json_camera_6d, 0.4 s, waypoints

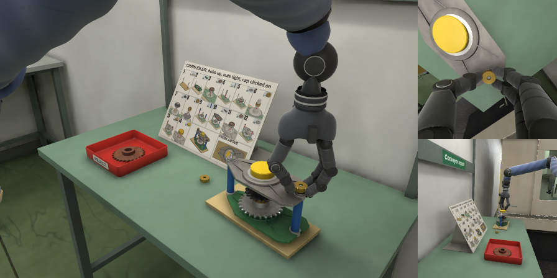R 194 96 734, 1 90 44, 100 0 -3, 18, tips 0 -20 176, 15 20 178, -15 20 178. Base. Camera 562, 0 -90 -44
{"arm": {"position": [0.194, 0.096, 0.734], "rotation": [0.027, -0.441, 0.897, 1.000, 0.004, -0.028], "gripper": 0.018, "thumb": [0.000, -0.020, 0.176], "index": [0.015, 0.020, 0.178], "middle": [-0.015, 0.020, 0.178]}, "base": [0.000, 0.000, 0.000]}

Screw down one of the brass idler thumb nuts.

{"arm": {"position": [0.195, 0.096, 0.733], "rotation": [-0.036, -0.433, 0.901, 0.999, -0.023, 0.029], "gripper": 0.003, "thumb": [0.000, -0.013, 0.173], "index": [0.015, 0.014, 0.176], "middle": [-0.015, 0.013, 0.176]}, "base": [0.000, 0.000, 0.000]}
